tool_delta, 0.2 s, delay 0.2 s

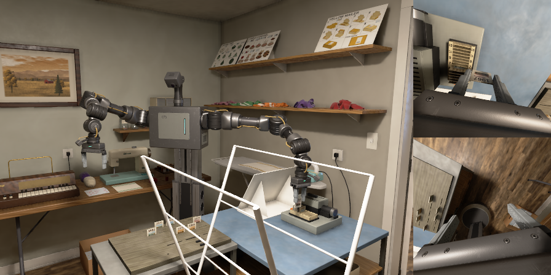R -588 357 1505, 0 100 0, -95 0 30, 110. L 491 538 1496, -5 100 -4, -83 -6 -56, 49. Base. Camera 1502, 0 14 99, 100 0 0

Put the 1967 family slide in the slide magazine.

R500500500 L490436517499501500496 B500500500
